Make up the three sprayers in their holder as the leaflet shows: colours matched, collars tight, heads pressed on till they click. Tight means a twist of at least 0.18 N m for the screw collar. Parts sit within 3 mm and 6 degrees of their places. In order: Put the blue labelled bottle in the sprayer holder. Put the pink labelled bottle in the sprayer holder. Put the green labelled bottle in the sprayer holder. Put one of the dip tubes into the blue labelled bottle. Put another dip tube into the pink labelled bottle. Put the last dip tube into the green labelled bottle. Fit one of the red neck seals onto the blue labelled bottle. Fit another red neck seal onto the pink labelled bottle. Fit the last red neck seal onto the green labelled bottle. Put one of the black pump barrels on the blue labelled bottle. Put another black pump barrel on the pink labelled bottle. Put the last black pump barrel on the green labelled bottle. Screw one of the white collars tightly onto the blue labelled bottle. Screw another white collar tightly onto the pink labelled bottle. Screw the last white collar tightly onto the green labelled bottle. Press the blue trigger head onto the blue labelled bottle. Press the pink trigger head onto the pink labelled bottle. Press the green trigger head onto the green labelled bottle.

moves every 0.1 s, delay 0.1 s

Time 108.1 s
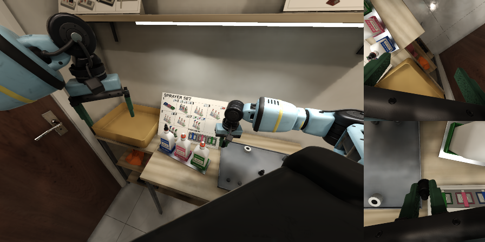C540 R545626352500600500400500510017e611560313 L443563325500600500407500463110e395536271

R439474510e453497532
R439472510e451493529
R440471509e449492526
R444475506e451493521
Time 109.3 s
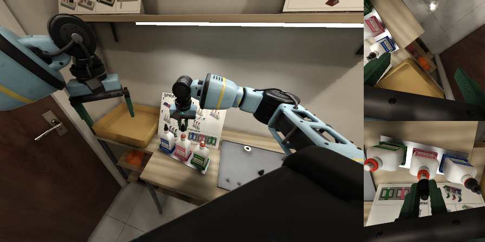C540 R500606359500600500400500510017e572556332 L443563325500600500407500463110e395536272

R500502499
R500505499
R500506499
R500505499
R500505498
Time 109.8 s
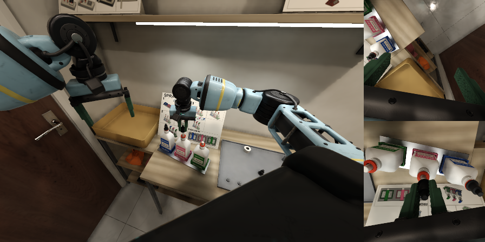C540 R499608358500600500400500510017e572557332 L443563325500600500407500463110e395536272

R500506499
R501506500
R501505500
R501505500
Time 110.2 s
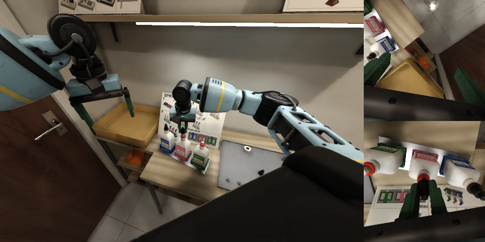C540 R500610358500600500400500510017e572558332 L443563325500600500407500463110e395536272

R501506500
R500506500
R500505500
R500505500
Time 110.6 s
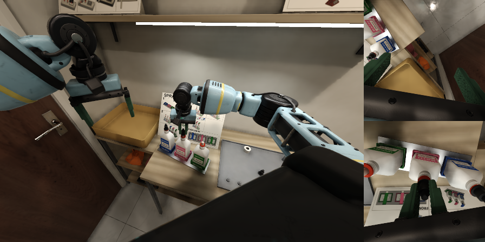C540 R500612358500600500400500510017e572559332 L443563325500600500407500463110e395536272

R501506500
R501506500
R500505500
R500504500
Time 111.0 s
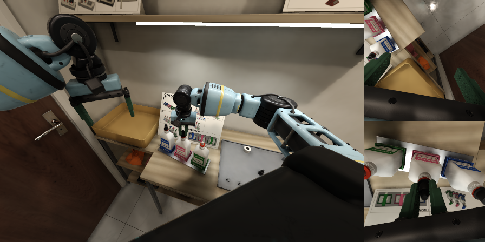C540 R500615358500600500400500510017e573560331 L443563325500600500407500463110e395536272

hold
R500501500
hold
hold
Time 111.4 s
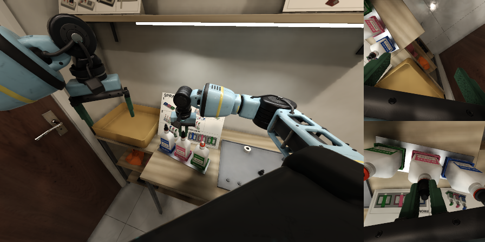C540 R500616358500600500400500510017e573561331 L443563325500600500407500463110e395536272

R500501500500500500515
R500501500500500500514
hold
hold
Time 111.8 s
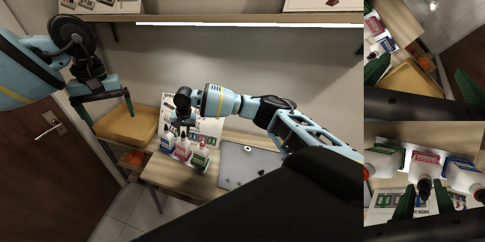C540 R500616358500600500400500510031e573561331 L443563325500600500407500463110e395536271

R500496500
R500487500
R502478499500500500503
R508472497e508484500
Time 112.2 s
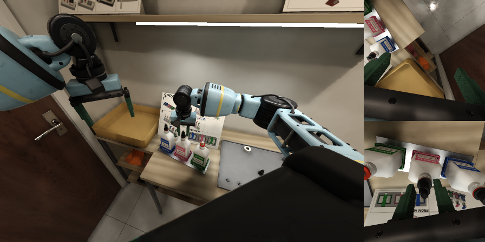C540 R500614358500600500400500510031e573560331 L443563325500600500407500463110e395536271

R517472495
R534481490
R549495486
R555508484
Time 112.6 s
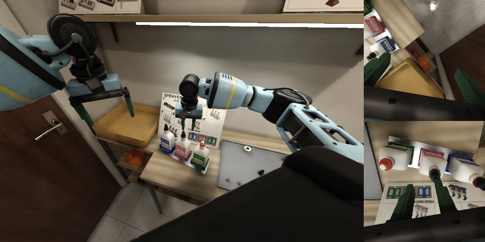C540 R508603355500600500400500510034e581555330 L443563325500600500407500463110e396536272

R555516485
R555521486
R555524486
R555527485
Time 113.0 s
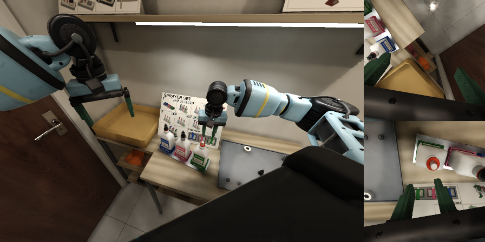C540 R536610348500600500400500510034e609557315 L443563325500600500407500463110e395536271

R555528484
R555528483
R555528483
R554528484
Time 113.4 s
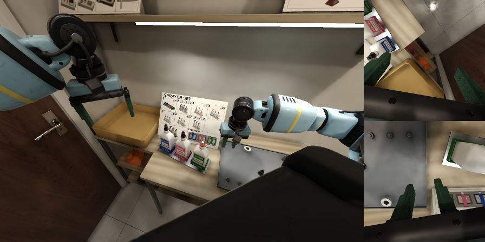C540 R557621342500600500400500510034e623556302 L443563325500600500407500463110e395536271

R553527485
R553526487
R553525488
R552524487
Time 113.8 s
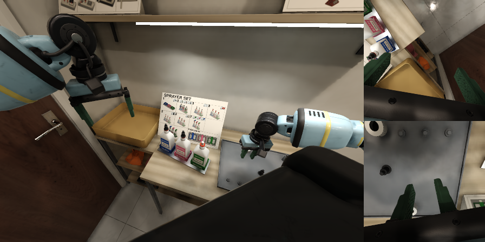C540 R581633335500600500400500510034e634552285 L443563325500600500407500463110e395536272

R548522487e510492474
R537517489
R524511494
R511505497
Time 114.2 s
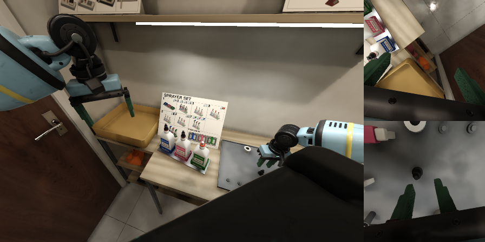C540 R601642330500600500400500510034e638548275 L443563325500600500407500463110e395536272

R503501499
hold
hold
R498510501
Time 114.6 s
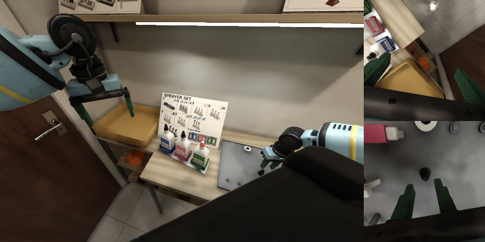C540 R604644329500600500400500510034e638547274 L443563325500600500407500463110e395536272

R497520501
R499526501
R500528501
R500523500
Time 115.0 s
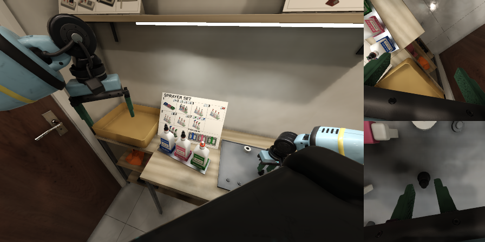C540 R603654329500600500400500510034e636551279 L443563325500600500407500463110e395536271

R500514500
R501507500
hold
hold
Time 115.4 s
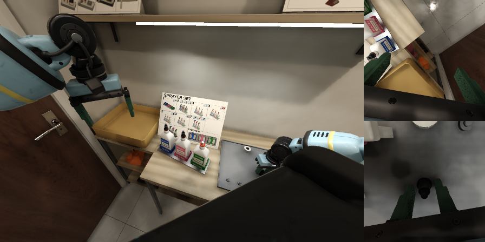C540 R604658329500600500400500510034e635552282 L443563325500600500407500463110e395536272

R499499500500500500466
hold
hold
hold
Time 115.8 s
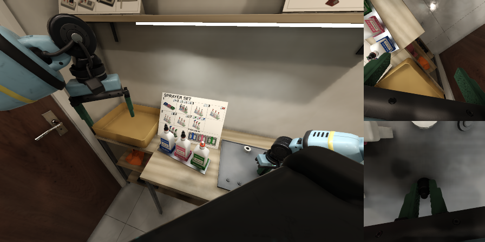C540 R603658329500600500400500510017e635552281 L443563325500600500407500463110e395536272

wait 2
R499491501
R496479501
R485469502
R472463505
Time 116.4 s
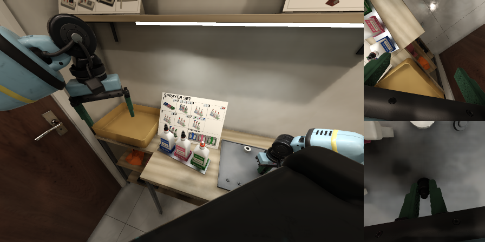C540 R602652330500600500400500510017e636550279 L443563325500600500407500463110e395536271

R461463509
R454466511
R449469510
R446470509
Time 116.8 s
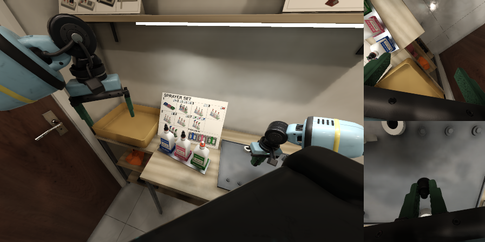C540 R587638333500600500400500510017e635551282 L443563325500600500407500463110e395536272

R448471510
R449471512
R448473512e474506538
R448474512
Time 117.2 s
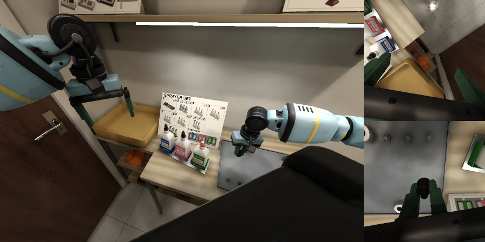C540 R564625337500600500400500510017e627555296 L443563325500600500407500463110e395536272

R447474511
R447476510
R448478508
R454481506
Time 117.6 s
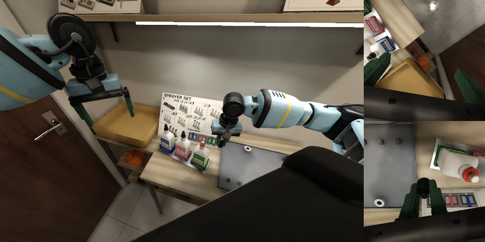C540 R538612343500600500400500510017e607557317 L443563325500600500407500463110e396536271

R465485505
R478491503e480495512
R490496502
R497499501
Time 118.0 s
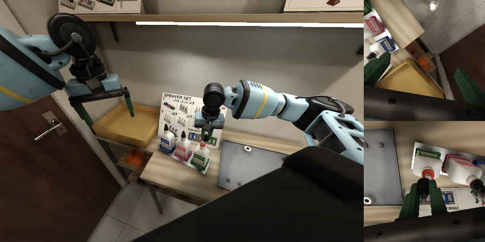C540 R525607344500600500400500510017e599556322 L443563325500600500407500463110e396536271

hold
hold
hold
R500502499
R500505499
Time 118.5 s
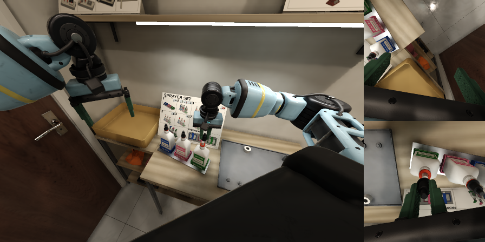C540 R524606345500600500400500510017e598555323 L443563325500600500407500463110e396536271

R500506499
R499506499
R499506499
R500505500
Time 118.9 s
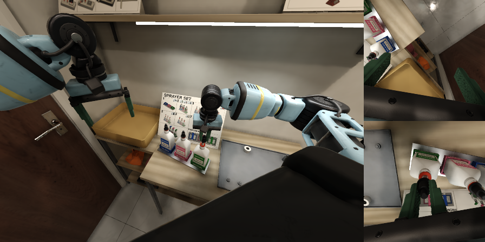C540 R524609344500600500400500510017e598557323 L443563325500600500407500463110e395536271

R500505500
R500505500
R500505500
R500505501
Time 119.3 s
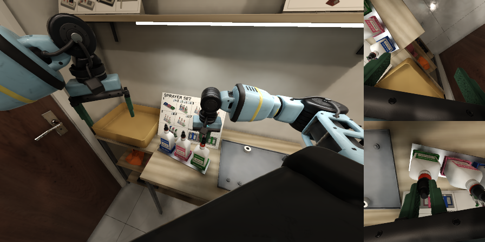C540 R523611344500600500400500510017e598557323 L443563325500600500407500463110e395536271

R500504501
R500504500
R500505500
R500505500
